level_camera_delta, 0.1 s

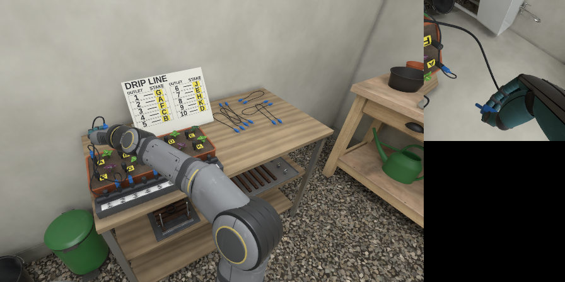R -317 398 544, -26 28 92, -96 0 -27, 8, tips 12 28 105, 17 48 105, 4 49 105. Base. Camera 1544, 0 63 78, 100 0 0

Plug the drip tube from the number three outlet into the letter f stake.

R461488530500500500492t502516494i500489496m500494498 B500500500
